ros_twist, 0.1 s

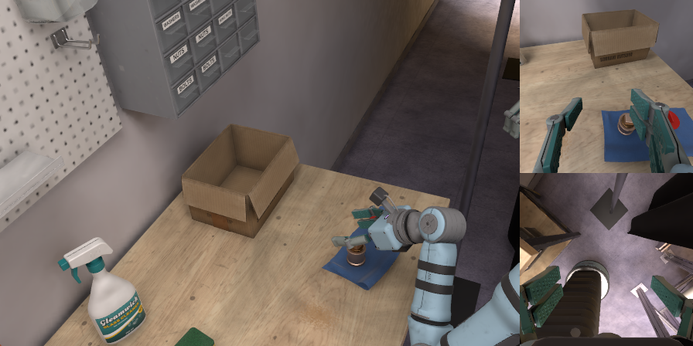R 553 -212 1054, 0 0 -100, 0 -100 0, 120. L 403 360 1061, 72 39 -58, 48 -88 0, 70. Camera -279 694 1855, 75 -17 -64, -30 -95 -10

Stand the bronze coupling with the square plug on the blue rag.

finished: true
